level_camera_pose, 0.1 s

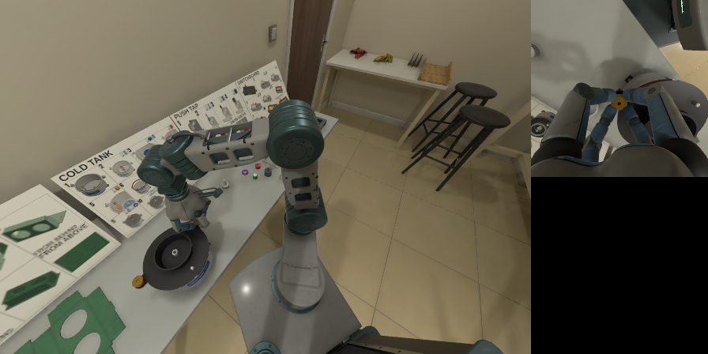R -227 541 265, 0 100 0, -57 0 -82, 22, tips 0 -21 157, 20 0 157, 0 20 157, -20 0 157. Base. Camera 680, 0 77 64, 100 0 0
R443635316500600500443500418022t500500500i500500500m500500500r500500500 B500500500

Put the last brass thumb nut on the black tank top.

R443635317500600500411500455007t500509496i486498493m500487494r515498493
